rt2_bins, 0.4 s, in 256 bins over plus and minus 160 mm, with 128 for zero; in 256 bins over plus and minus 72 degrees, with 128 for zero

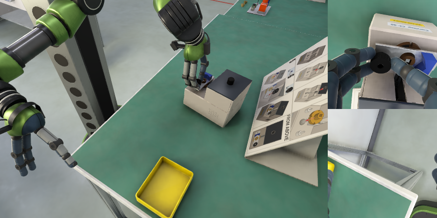R 161 -571 95, 42 -42 -80, -90 -13 -41, 126, tips 0 -75 146, 12 74 147, -12 74 147. L 465 -202 115, 17 -9 -98, 41 91 -2, 17, tips 0 17 144, 12 -17 146, -12 -17 147. Base. Camera 478 -710 522, -16 65 -74, 97 24 0

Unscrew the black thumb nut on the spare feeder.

0 128 128 128 128 128 128 0 128 128 128 128 128 128 128 128 128 127 128 128 119 139 204 250 128 128 128 128 128 128 128 128 128 128 128 128
